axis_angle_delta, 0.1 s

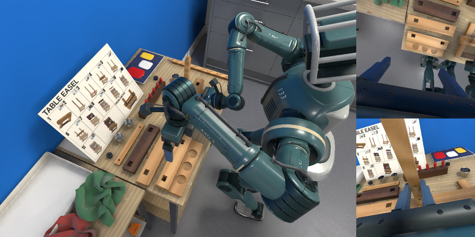R 455 82 151, 94 1 -35, 1 -100 0, 22. L 375 373 318, 0 0 -100, 0 -100 0, 110. Base. Camera 248 690 921, 21 -53 -82, -92 -39 1

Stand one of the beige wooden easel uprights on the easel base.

right position: 0.0 0.1 -0.4; gripper: 0.0
left position: 0.0 0.0 0.0
base: 0.0 0.0 0.0
